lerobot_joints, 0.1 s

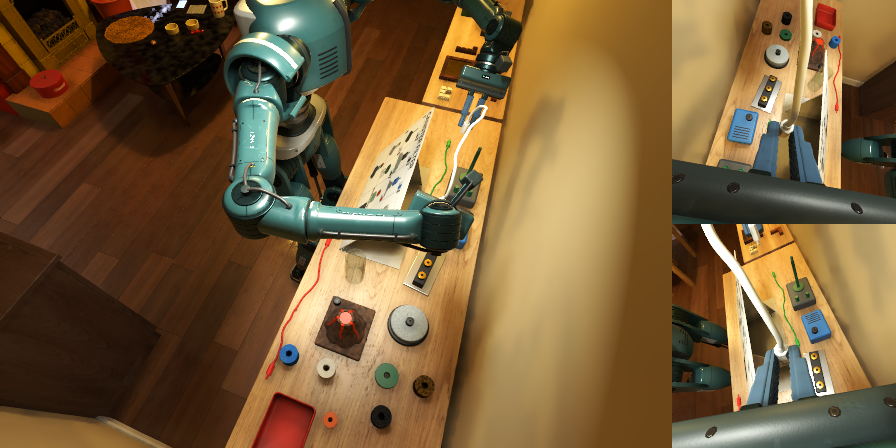R joints 87 70 -85 85 135 -80 -70, 471 -300 374, 0 73 -68, 99 -10 -10, 13. L joints 88 28 -83 90 112 -62 -32, 479 -35 374, -6 -66 -75, -100 1 7, 13. Torso joints 493. Base. Camera 433 -781 996, -20 49 -85, 93 36 -1
{"right_j1.pos": 87.4, "right_j2.pos": 69.7, "right_j3.pos": -85.2, "right_j4.pos": 85.1, "right_j5.pos": 134.7, "right_j6.pos": -80.2, "right_j7.pos": -69.8, "right_grip.pos": 12, "left_j1.pos": 87.8, "left_j2.pos": 27.8, "left_j3.pos": -83.1, "left_j4.pos": 90.0, "left_j5.pos": 112.3, "left_j6.pos": -61.6, "left_j7.pos": -32.0, "left_grip.pos": 12, "t1.pos": 493.1, "forward.pos": 0.0, "left.pos": 0.0, "turn_left.pos": 0.0}

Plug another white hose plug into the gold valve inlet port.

{"right_j1.pos": 87.3, "right_j2.pos": 65.5, "right_j3.pos": -86.0, "right_j4.pos": 80.0, "right_j5.pos": 134.7, "right_j6.pos": -82.9, "right_j7.pos": -66.2, "right_grip.pos": 0, "left_j1.pos": 86.6, "left_j2.pos": 23.9, "left_j3.pos": -82.7, "left_j4.pos": 82.3, "left_j5.pos": 115.2, "left_j6.pos": -64.2, "left_j7.pos": -32.3, "left_grip.pos": 6, "t1.pos": 493.1, "forward.pos": 0.0, "left.pos": 0.0, "turn_left.pos": 0.0}
